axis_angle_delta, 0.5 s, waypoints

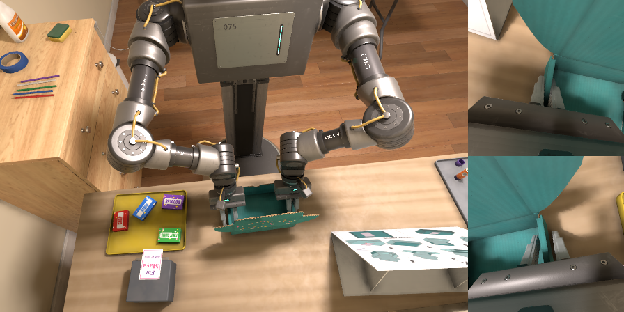R 530 -113 875, 54 2 -84, 4 -100 0, 26. L 519 97 877, 54 2 -84, 3 -100 0, 9. Base. Camera 793 -97 1775, -49 2 -87, 9 100 -3

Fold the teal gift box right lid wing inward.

right position: -0.9 -2.6 7.4; rotation: 0.08 -0.98 -0.20 1.4; gripper: 2.1
left position: -0.1 0.0 0.0; rotation: -0.94 -0.27 0.21 0.1; gripper: 0.0
base: 0.0 0.0 0.0
